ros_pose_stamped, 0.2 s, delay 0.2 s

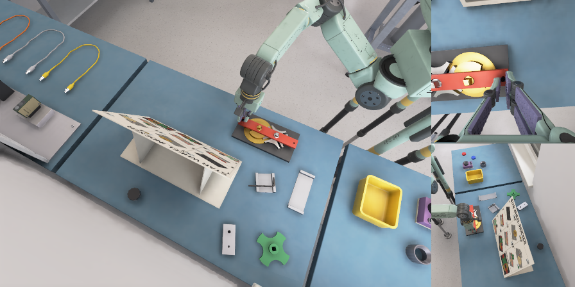R 708 78 62, 0 1 -100, 86 -51 -1, 9. Base. Camera 823 506 776, -1 -40 -92, -100 -2 2
pose: {position: {x: 0.7085, y: 0.0780, z: 0.0617}, orientation: {x: -0.870, y: -0.493, z: -0.003, w: 0.006}}
gripper: {position: 0.0090}
base: {forward: 0.0000, left: 0.0000, turn_left: 0.000}

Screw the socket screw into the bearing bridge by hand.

pose: {position: {x: 0.7052, y: 0.0778, z: 0.0607}, orientation: {x: -0.938, y: -0.346, z: -0.001, w: 0.003}}
gripper: {position: 0.0065}
base: {forward: -0.0001, left: 0.0001, turn_left: 0.000}
